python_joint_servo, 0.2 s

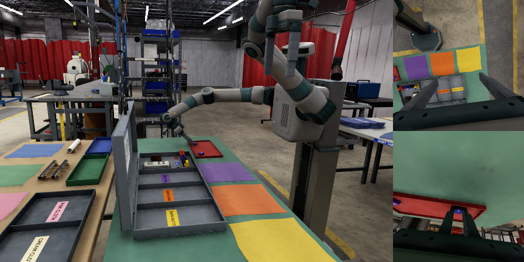R joints 88 37 -117 59 -62 108 16, 554 -383 21, -71 -1 -70, 2 -100 0, 24. L joints 130 -6 74 76 53 113 96, 459 562 526, 0 0 -100, 0 100 0, 128. Torso joints 661. Base. Camera 862 1320 537, -19 -95 -24, -98 19 2
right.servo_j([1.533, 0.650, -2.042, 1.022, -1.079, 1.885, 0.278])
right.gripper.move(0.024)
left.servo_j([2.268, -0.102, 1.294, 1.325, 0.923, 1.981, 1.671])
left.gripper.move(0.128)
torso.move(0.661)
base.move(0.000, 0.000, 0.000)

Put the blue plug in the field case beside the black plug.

right.servo_j([1.533, 0.652, -2.042, 1.028, -1.080, 1.883, 0.281])
right.gripper.move(0.020)
